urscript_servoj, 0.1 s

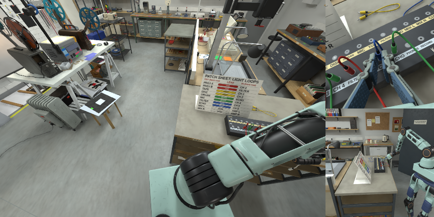R joints 80 56 -11 99 112 48 -148, 224 -631 936, 64 -49 -59, -60 -80 2, 10. Torso joints 456. Base. Camera -4 123 1588, 64 -10 -76, -16 -99 0
servoj([1.3939, 0.9843, -0.1892, 1.7354, 1.9532, 0.8380, -2.5809])
rq_move(236)
set_torso([0.456])
set_base([0.000, 0.000, 0.0000])

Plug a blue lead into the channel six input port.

servoj([1.3874, 0.9760, -0.1931, 1.7370, 1.9367, 0.8241, -2.5593])
rq_move(255)
